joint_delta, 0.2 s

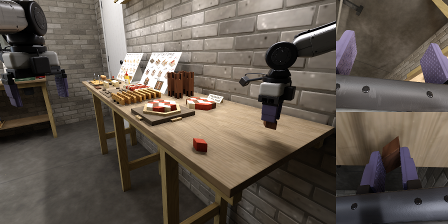R joints -57 19 2 127 13 -69 21, 49 -310 79, 0 0 -100, -18 -98 0, 25. L joints 39 19 -54 85 41 -96 48, 516 106 178, 0 0 -100, 0 -100 0, 94. Torso joints 775. Base. Camera 0 294 274, 55 -78 -31, -82 -57 -3

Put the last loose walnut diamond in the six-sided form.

R580492518514523403541475 B500500500
